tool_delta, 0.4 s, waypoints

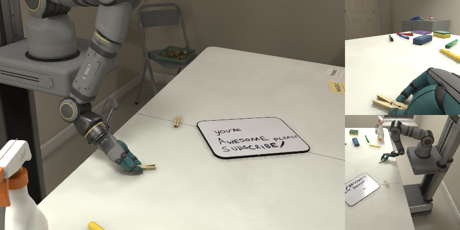R -54 541 774, 70 69 19, 26 0 -97, 4, tips 14 28 104, 13 51 104, 5 36 56. Camera 551, 3 45 89, 100 -6 0

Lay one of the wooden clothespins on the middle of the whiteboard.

R513499491500500500496t499504499i500496499m500501498
